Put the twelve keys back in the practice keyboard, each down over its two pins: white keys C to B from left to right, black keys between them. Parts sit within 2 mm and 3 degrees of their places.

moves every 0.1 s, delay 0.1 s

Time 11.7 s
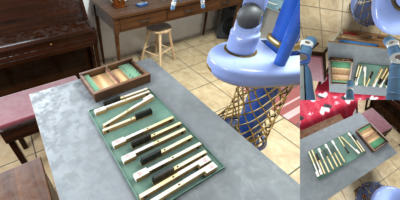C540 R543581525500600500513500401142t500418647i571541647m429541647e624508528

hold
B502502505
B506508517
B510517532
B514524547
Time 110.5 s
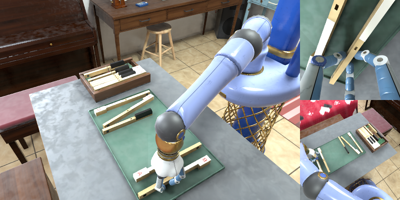C540 R511659344500600500549500413018t500483647i515509647m485509647e566571398

Ri496497500
Ri496496500
Ri496496500
Ri495496499
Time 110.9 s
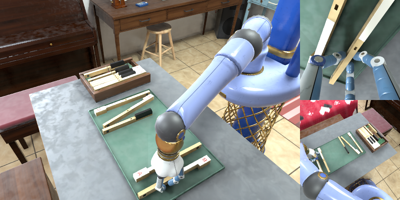C540 R511659344500600500549500413017t500481646i511508647m485509647e566571398

Rt500505498i492495496m507495497
Rt500519491i478486484m523486485
Rt500530481i468480469m534480470
R500497500t500533477i470479468m531480470
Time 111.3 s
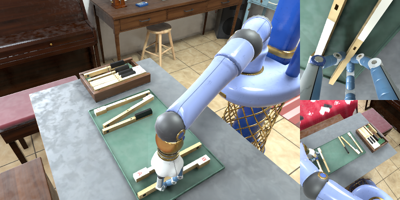C540 R511659344500600500549500413006t500483646i504506644m493506643e566571398

R500493500t500532478i469479466m531481469
R500488500t500531479m530480470
R500483500
R500476500500500499500
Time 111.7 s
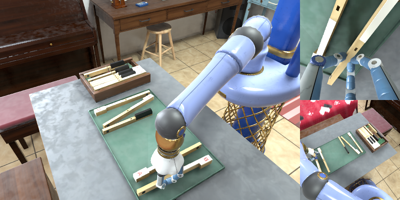C540 R511654344500600500549500413005t500484645i503506644m494506643e567568398

R500470500
R500467501
R500468500501500499500
R501476500
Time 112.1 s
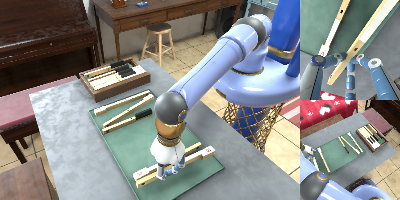C540 R511640344501600500549500413005t500484645i503506644m494506643e567563400

R500485500
R500492500
hold
hold
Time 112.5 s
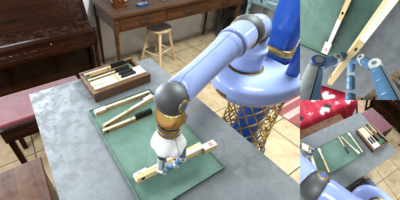C540 R511636344501600501549500413005t500484645i503506644m494506643e566562401

B500499500
B500492500
B500479500
B500465500
B500455500
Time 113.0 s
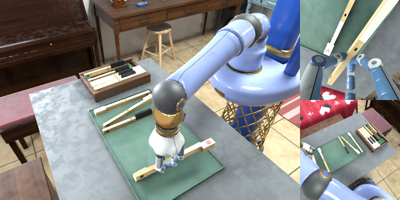C540 R508636349501600501549500413005t500484645i503506644m494506643e562562408

B500450500
B500450500
B500456500
R501500500 B500465500
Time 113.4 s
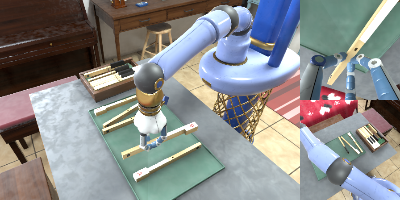C540 R497636368502600501549500413005t500484645i503506644m494506643e551562427

B500479500
hold
hold
hold
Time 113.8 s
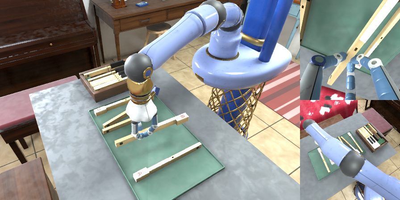C540 R493636374502600501549500413005t500484645i503506644m494506643e549562431

hold
hold
hold
R497499506
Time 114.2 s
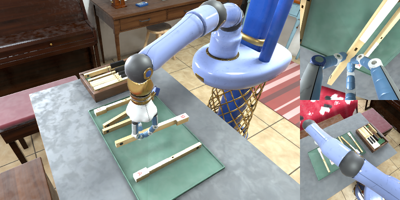C540 R493636374502600501549500413005t500484645i503506644m494506643e549562431

R493499515
R487499528500499501500
R482499541
R477499551501499501500
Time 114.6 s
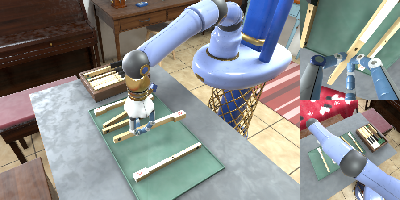C540 R489637383501600501550500413005t500484645i503506644m494506643e549553435

R474499556501499502500
R472499558501499501500e492481519
R472499558501499500500e488486519
R472499558500498500500e486488521
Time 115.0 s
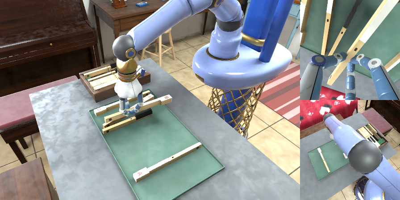C540 R478636408499600501551501414005t500484645i503506644m494506643e545544444

R472499559
R472499559501499500500i470478467
R472500559501499500500
R472501560501499500500
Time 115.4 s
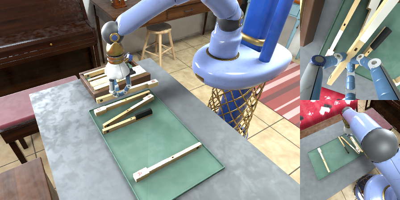C540 R466636434499600501553501415005t500484645i503506644m494506643e537541455

R473500559
R473499558500499501500e481503523
R473499558500498501500e480506524
R473500557e479509526
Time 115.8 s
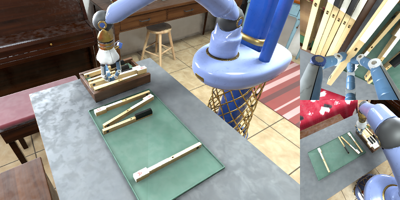C540 R454637461499600501554501416005t500484645i503506644m494506643e528542467

R473499556500499500500e478512527
R476500550
R480500543501499501500
R484503535
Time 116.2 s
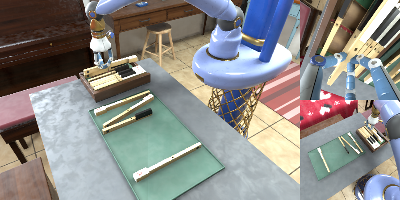C540 R444637484500600501556501417005t500484645i503506644m494506643e520548478

R488505526
R491506516500500500500
R496506508
R499503504
